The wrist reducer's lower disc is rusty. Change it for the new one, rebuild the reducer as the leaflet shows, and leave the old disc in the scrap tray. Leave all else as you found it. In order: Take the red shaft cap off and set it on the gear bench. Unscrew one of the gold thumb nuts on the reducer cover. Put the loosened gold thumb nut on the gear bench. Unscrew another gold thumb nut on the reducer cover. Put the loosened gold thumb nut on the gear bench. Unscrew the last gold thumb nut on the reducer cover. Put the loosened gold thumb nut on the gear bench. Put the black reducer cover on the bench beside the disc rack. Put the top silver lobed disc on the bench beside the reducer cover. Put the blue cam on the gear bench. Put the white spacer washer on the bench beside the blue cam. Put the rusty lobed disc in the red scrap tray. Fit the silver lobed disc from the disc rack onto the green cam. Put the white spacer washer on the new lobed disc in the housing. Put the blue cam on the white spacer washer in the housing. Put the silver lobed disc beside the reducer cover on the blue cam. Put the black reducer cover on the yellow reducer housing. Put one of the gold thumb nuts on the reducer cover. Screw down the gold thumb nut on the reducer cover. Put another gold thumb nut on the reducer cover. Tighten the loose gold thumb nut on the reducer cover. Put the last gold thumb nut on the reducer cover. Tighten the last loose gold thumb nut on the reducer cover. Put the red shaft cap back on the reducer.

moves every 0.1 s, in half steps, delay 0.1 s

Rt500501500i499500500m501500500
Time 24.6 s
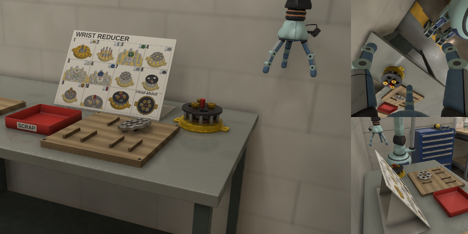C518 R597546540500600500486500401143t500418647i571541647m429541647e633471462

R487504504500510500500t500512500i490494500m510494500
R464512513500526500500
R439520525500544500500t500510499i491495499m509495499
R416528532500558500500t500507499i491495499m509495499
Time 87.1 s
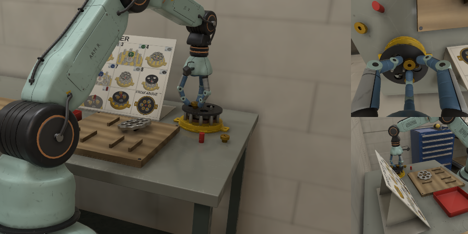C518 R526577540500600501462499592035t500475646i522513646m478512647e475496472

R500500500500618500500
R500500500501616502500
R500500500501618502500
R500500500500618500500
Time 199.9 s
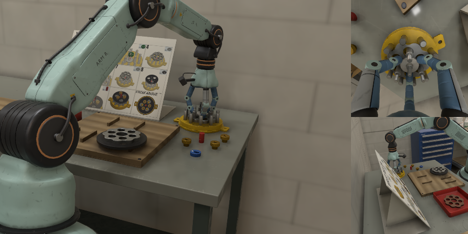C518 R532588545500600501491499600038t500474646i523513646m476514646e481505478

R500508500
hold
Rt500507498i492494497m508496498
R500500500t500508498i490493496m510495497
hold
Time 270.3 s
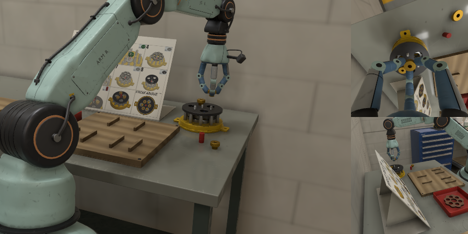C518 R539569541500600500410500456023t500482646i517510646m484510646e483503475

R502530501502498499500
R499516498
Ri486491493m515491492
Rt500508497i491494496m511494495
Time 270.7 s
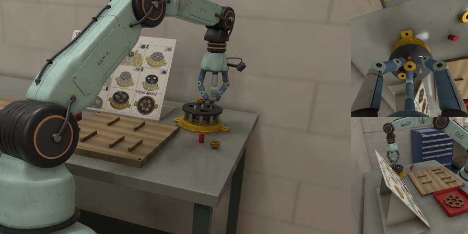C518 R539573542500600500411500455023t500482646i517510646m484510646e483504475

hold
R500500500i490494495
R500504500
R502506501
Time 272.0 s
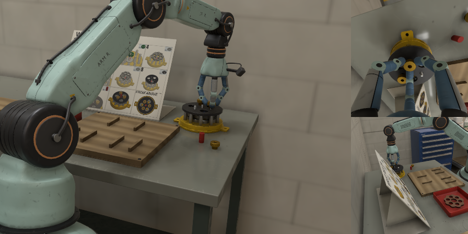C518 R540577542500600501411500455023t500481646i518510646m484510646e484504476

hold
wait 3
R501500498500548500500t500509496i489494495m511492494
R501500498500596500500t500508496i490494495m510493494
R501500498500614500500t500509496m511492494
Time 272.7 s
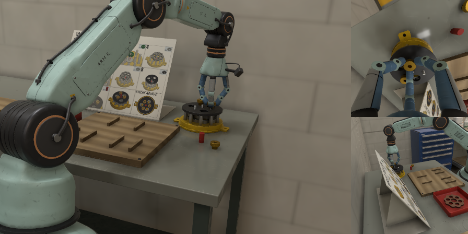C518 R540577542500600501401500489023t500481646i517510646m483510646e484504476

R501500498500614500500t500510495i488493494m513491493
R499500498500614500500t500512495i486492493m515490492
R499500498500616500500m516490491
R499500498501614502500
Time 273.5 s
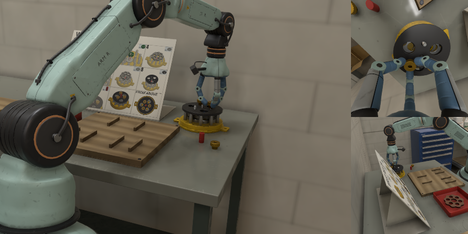C518 R539577541500600501516499599023t500482646i517510646m484511646e483504475

R500500500500618500500
R498500501500616500500
R498500501500616500500
R500500500500616500500
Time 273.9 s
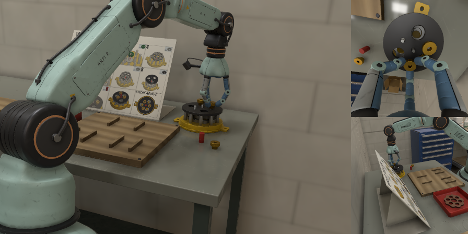C518 R539577541500600500579500561023t500482646i518510646m484510646e483504476

R500500500500618500500
R500500500500616500500
R500500500500614500500t500512494i485492492m514489492
R501500502502614499500
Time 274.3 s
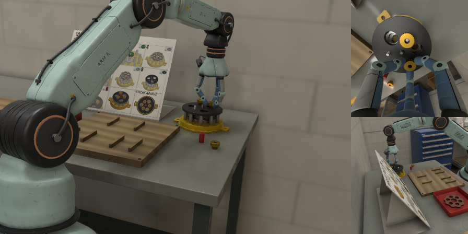C518 R539577542500600500597500478023t500482646i518510646m484510646e484504476

R501500502502616499500
R500500500500614500500
R502500499500614500500
R502500499500616500500
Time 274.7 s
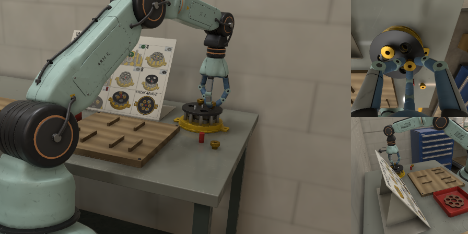C518 R539577542500600501546500411023t500482646i517510646m483510646e484504476

R502500499500618500500t500509496i489494495m511493494
R502500499500618500500t500503499i496498499m504498499
R502500499500606500500t500499500i501501500m499501500
R500500500500566500500t500497500i503502500m498501500
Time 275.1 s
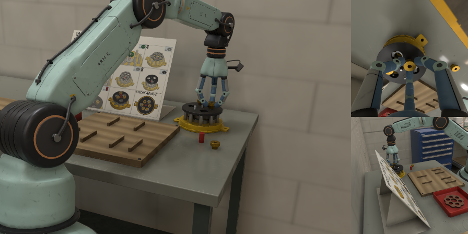C518 R540577542500600501463501407025t500480647i518510646m482510647e484504476

R500502500498524501500t500496500i504502500m497502500
hold
R500500500i501500500m498501500
Rt500498500i500501500m498501500
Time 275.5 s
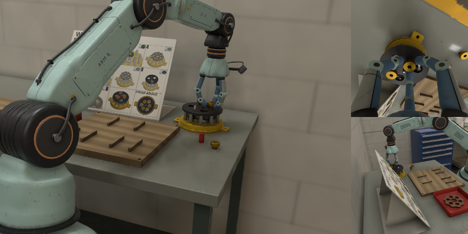C518 R540577542500600500454500411033t500476647i521512646m479512647e484505476

hold
R500498500502472499500i501501500
R500498500502426499500
R499498498500392500500
R500500500500384500500
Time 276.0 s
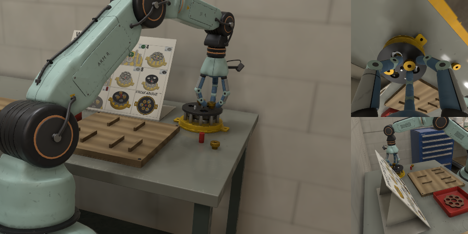C518 R540577542500600501499501400035t500475647i522513646m478513647e484504476

R500500500500380500500
R500500500500382500500
R500500500500380500500
R500500500500382500500
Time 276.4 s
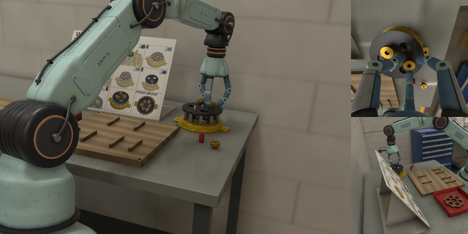C518 R540577542500600500578500437035t500475647i522513646m478513647e484504476

R500500500500382500500
R500500500500380500500
R500500500500382500500
R500500500500384500500
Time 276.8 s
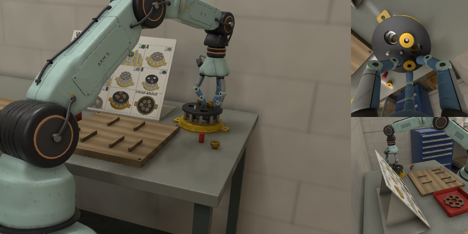C518 R540577542500600500598500522035t500475647i522513646m478513647e484504476

R500500500500384500500
R500500500500382500500
R500500500500382500500
R500500500500380500500
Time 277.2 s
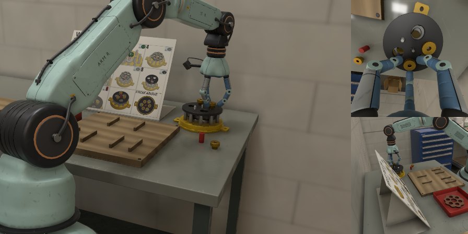C518 R540577542500600501545499589035t500475647i522513646m478513647e484504476

R500500500500382500500
R500500500499382498500
R500500500499384498500
R500500500500380500500
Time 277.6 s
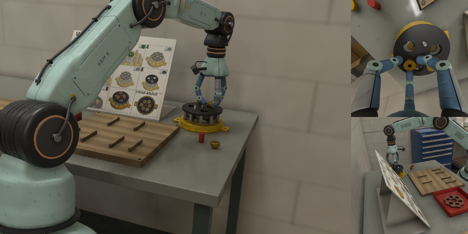C518 R540577542501600501459500591035t500475647i522513646m478513647e483504476

R500500500500380500500
R500500500500382500500
R500500500500382500500t500505500i497498501m504497500
R500500500499380498500
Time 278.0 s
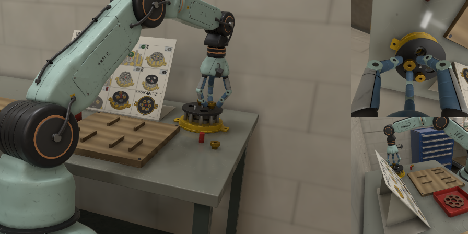C518 R540577542500600501403500525034t500476647i522513646m479512647e484504476

R500500500499382498500t500505500i496498500m504497500
R498500501500384500500t500504500i495497500m504498500
R500500500500436500500t500503499i496498498m504498498
R500500500500528500500t500508496i491495495m510495495
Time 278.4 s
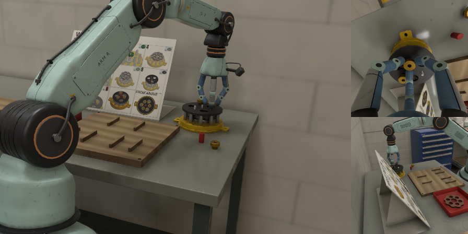C518 R540577542500600501412500453025t500480647i518511647m482510647e484504476

R500500500500596500500t500511494i487492492m515493492
R500500500500618500500t500509496i489494495m512493494
R499498498500620500500t500510496i487493494m512492494
R499498498500618500500t500511495i486492493m513491493
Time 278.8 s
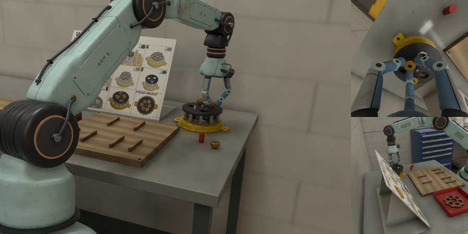C518 R540577542500600501408500540023t500481646i517510646m483510646e484504476

R500500500500618500500i485492492m514491492
R500498500500618500500m515491492
R500498500500620500500
R500498500500620500500
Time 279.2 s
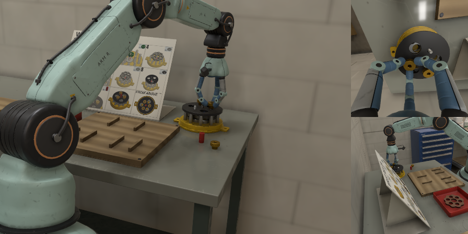C518 R540577542501600500463500593023t500481646i517510646m484510646e484504476

R500498500501618502500
R500498500502616501500
R500498500502620499500
R500498500500620500500
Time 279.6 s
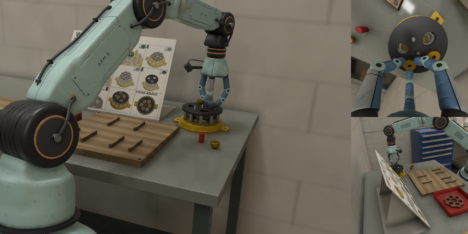C518 R540577542500600501550499587023t500481646i517509646m484510646e484504476

R500498500500618500500t500512494m513490492
R500498500500618500500
R500498500500620500500
R500498500500620500500
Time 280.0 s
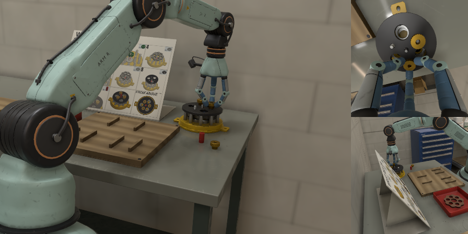C518 R539577542500600500600500505023t500481646i517509646m483509646e484504476

R500498500500618500500
R500498500500620500500
R500498500502618499500
R500498500502618499500
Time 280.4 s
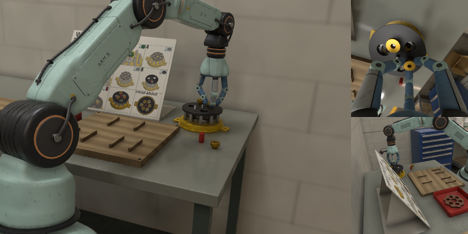C518 R539577542500600500574500433023t500481646i517510646m483509646e484504476

R500498500500620500500
R500498500500618500500
R500498500500618500500t500506498i493496497m507495497
R500498500500620500500t500499500i500499500m501500500
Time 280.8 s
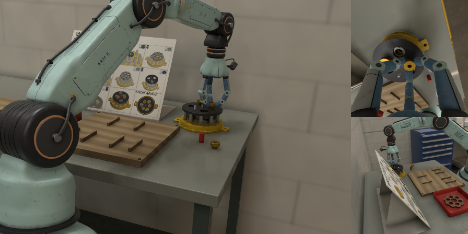C518 R539577542500600501495501400023t500481646i517510646m483509646e484504476

R500498500500594500500t500498500i502501500m498501500
R500500500500544500500t500496500i503502500m497502500
hold
hold
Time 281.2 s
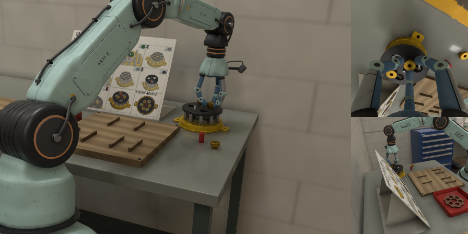C518 R540577542500600501454501411030t500477646i520511646m481511646e484504476

Rt500499500i501501500m498501500
R499500498500474500500t500499500i501501500
R499498498500426500500t500499500
R500498500500394500500t500499500
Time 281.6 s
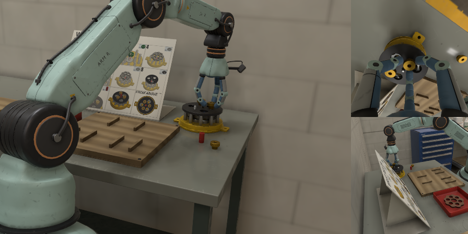C518 R539577542500600501478501402033t500476646i521512646m479512646e484504476

R500500500500382500500i501501500
R500500500500382500500t500499500
R500500500500384500500
R500500500500382500500
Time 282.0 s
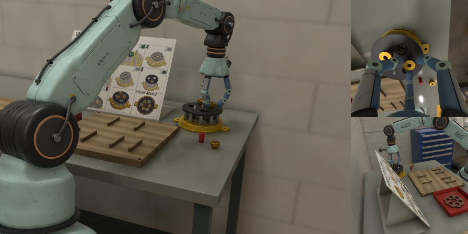C518 R539577542500600501561500421035t500475646i522513646m479512646e484504476

R500500500500380500500
R500500500500382500500
R500500500500382500500
R500500500500382500500
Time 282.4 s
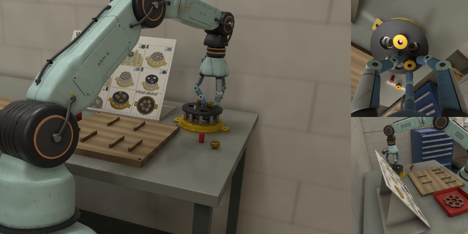C518 R539577542500600501599500510035t500474646i522513646m479512646e484504476

R500500500500380500500
R500500500500382500500
R500500500500382500500
R500500500500382500500
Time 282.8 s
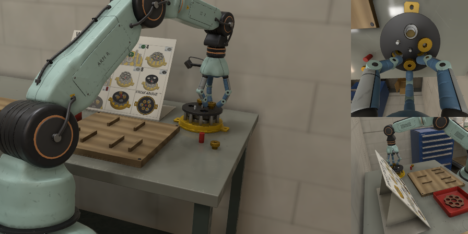C518 R539577542500600501554499584035t500474646i522513646m479512646e484504476

R500500500499384498500
R500500500499382498500
R500500500500382500500
R500500500498382501500
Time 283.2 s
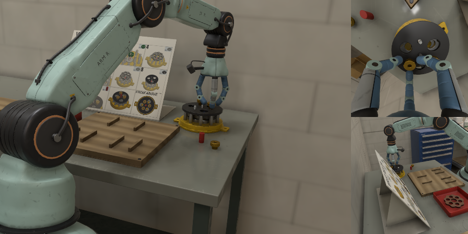C518 R539577542500600501480499598035t500474646i522513646m479512646e483504475

R500500500500380500500
R500500500500384500500
R500500500500382500500
R500500500500382500500t500504500i497498500m504498500
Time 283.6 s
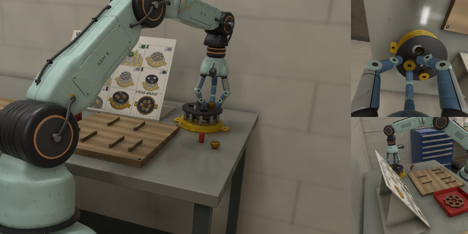C518 R539577542500600501411500546035t500474646i522513646m479512646e484504476

R500500500499380498500
R500500500499382498500t500504500i497498500m504498500
R500500500500382500500t500504500i496498500m504498500
R500500500500434500500t500504500m501500500
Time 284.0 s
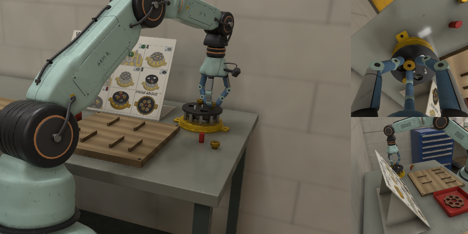C518 R539577542500600500409500459027t500479647i519511646m482510647e484504476

R500500500500530500500t500499500i496498500
R500500500500596500500t500504498i495497498m508496497
R500500500500618500500t500509496i490494495m513492494
R500500500500620500500t500514494i485492491m517488490
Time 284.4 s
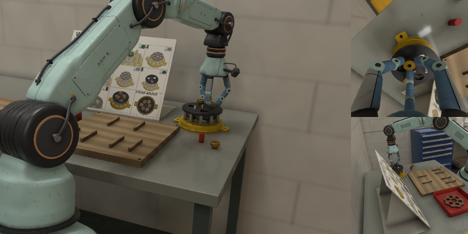C518 R539577542500600500402500519023t500480646i517509646m484511647e484504476

R500500500500620500500i485493492
R500500500500618500500
R500500500500618500500t500512495m515488491
R500498500500618500500
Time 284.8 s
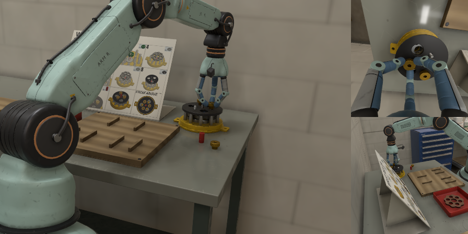C518 R539577542501600500453500588023t500481646i517509646m484511646e483504476

R500498500500618500500i485494493
R500500500502618499500
R499500498502618499500
R499498498501618502500m514487491
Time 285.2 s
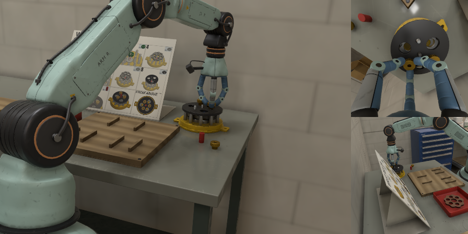C518 R539577542501600500539499592023t500481646i516509646m484511646e483504476

R502498499501620502500
R502500499500620500500
R499500498500618500500
R499498498500618500500
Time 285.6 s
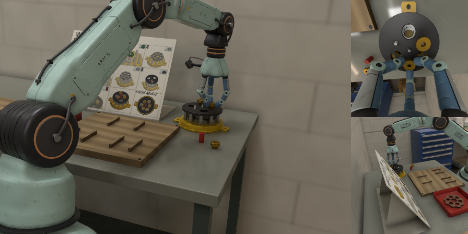C518 R539577542500600500593500537023t500481646i516509646m484510646e484504476

R499498498500618500500
R499500498500618500500i485494492
R499500498502620499500
R499498498500620500500
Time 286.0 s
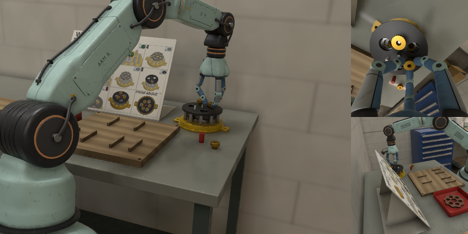C518 R540577542500600501587500451023t500481646i516509646m484510646e484504476

R499498498500618500500
R499500498500620500500
R499498498500620500500i485495493m514486491
R500498500500618500500t500506498i492497497m507493496
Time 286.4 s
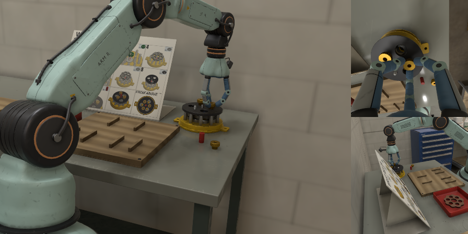C518 R540577542500600501505501400023t500481646i516510646m483510647e484504476

R498500501500618500500t500501500i500499500m501500500
R498500501500590500500t500498500i502501500m499501500
R500500500500542500500t500496500i503502500m497502500
R500500500t500496499i503503499m496501499
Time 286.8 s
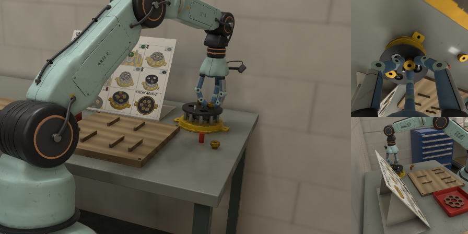C518 R539577542500600501454501411029t500477647i519511646m481512647e484504476

Rm497501500
Rt500498500i502501500m497501500
R500500500500474500500
R500500500499426498500
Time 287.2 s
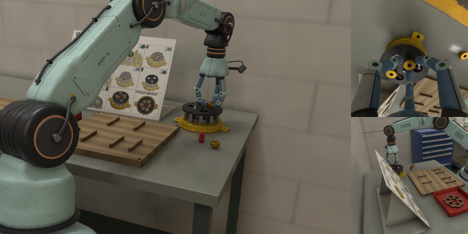C518 R539577542500600501461501408034t500475646i521512646m478513647e484504476

R500500500499394498500i501501501
R500498500498384501500
R500498500498384501500
R500500500500384500500
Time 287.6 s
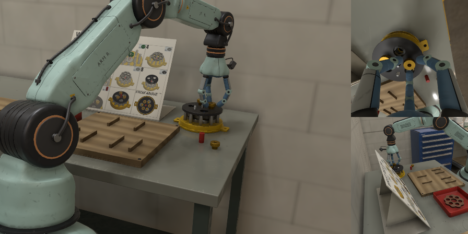C518 R540577542501600500543500410035t500475647i522513647m478513647e484504476

R500500500500382500500
R500500500500382500500
R500502500500380500500
R500500500500380500500
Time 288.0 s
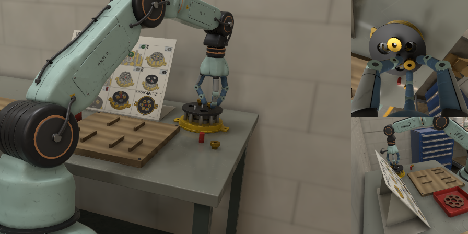C518 R539577542501600501599499488036t500475647i522513647m478513647e483504476

R500500500498380501500
R500500500498382501500
R500500500500382500500
R500500500500384500500
